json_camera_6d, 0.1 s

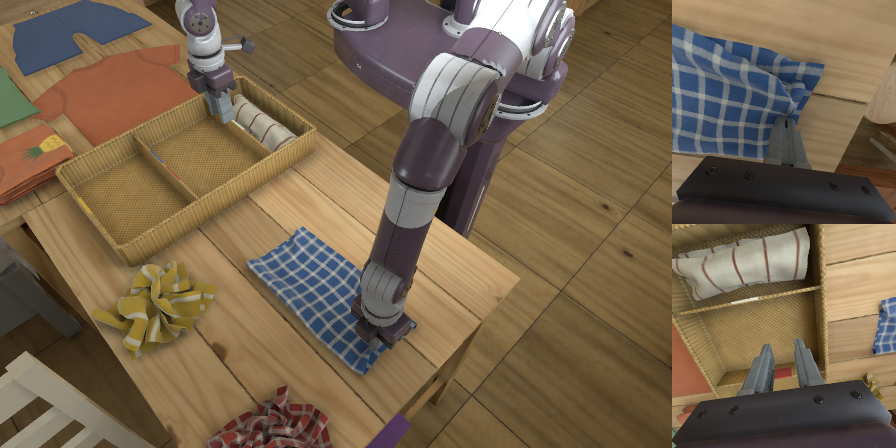R -254 -248 1009, 1 61 79, 69 57 -44, 30. L 76 216 851, 1 61 79, 69 57 -44, 2. Base. Camera 831, -1 -61 -79
{"right": {"position": [-0.254, -0.248, 1.009], "rotation": [0.721, -0.552, 0.418, 0.693, 0.568, -0.444], "gripper": 0.030}, "left": {"position": [0.076, 0.216, 0.851], "rotation": [0.724, -0.549, 0.419, 0.690, 0.571, -0.445], "gripper": 0.002}, "base": [0.000, 0.000, 0.000]}

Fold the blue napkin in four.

{"right": {"position": [-0.254, -0.248, 1.009], "rotation": [0.721, -0.553, 0.417, 0.693, 0.568, -0.444], "gripper": 0.030}, "left": {"position": [0.075, 0.219, 0.850], "rotation": [0.723, -0.548, 0.420, 0.690, 0.570, -0.445], "gripper": 0.002}, "base": [0.000, 0.000, 0.000]}
